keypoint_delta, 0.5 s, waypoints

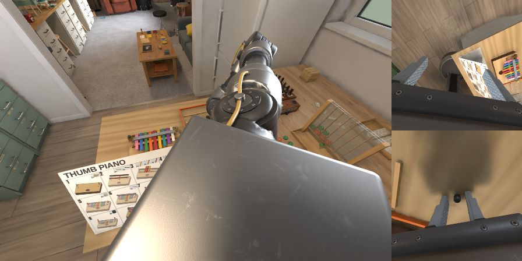R 78 697 418, 0 100 0, 81 0 -59, 33. L -568 220 59, 0 100 0, 41 0 91, 110. Head -66 52. Camera 1499, 0 79 62, 100 0 0

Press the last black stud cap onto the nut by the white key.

R500502499527501481473501520 L500500500 E501500
